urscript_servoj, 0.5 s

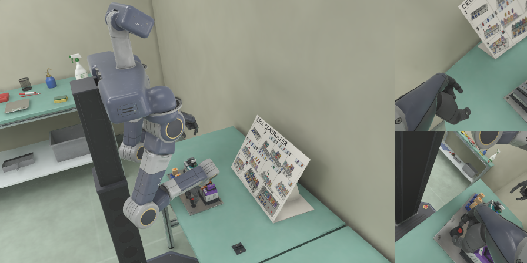R joints -19 -24 0 110 37 -84 -89, 187 -51 47, 0 0 -100, -25 97 0, 14, tips 17 27 125, 15 68 126, 7 45 69, -10 41 62, -22 40 56. L joints 27 -13 15 122 29 -82 -43, 330 322 145, 0 0 -100, -100 8 0, 24, tips 15 -19 124, 15 -73 125, 7 -43 74, -10 -40 66, -21 -39 59. Torso joints 681. Base. Camera -126 -1103 986, 29 82 -49, 92 -38 -9
servoj([-0.3350, -0.4258, -0.0006, 1.9227, 0.6485, -1.4622, -1.5535]) # right
rq_move(217) # right
set_thumb([0.017, 0.027, 0.125]) # right
set_index([0.015, 0.068, 0.126]) # right
set_middle([0.007, 0.045, 0.069]) # right
set_ring([-0.010, 0.041, 0.062]) # right
set_little([-0.022, 0.040, 0.056]) # right
servoj([0.4759, -0.2225, 0.2603, 2.1247, 0.5092, -1.4347, -0.7449]) # left
rq_move(191) # left
set_thumb([0.015, -0.019, 0.124]) # left
set_index([0.015, -0.073, 0.125]) # left
set_middle([0.007, -0.043, 0.074]) # left
set_ring([-0.010, -0.040, 0.066]) # left
set_little([-0.021, -0.039, 0.059]) # left
set_torso([0.681])
set_base([0.000, 0.000, 0.0000])

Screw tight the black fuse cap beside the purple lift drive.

servoj([-0.3350, -0.4261, -0.0009, 1.9232, 0.6480, -1.4614, -1.5532]) # right
rq_move(251) # right
set_thumb([0.001, 0.037, 0.124]) # right
set_index([0.030, 0.059, 0.125]) # right
set_little([-0.021, 0.040, 0.056]) # right
set_thumb([0.015, -0.019, 0.125]) # left
set_index([0.015, -0.074, 0.126]) # left
set_middle([0.007, -0.044, 0.073]) # left
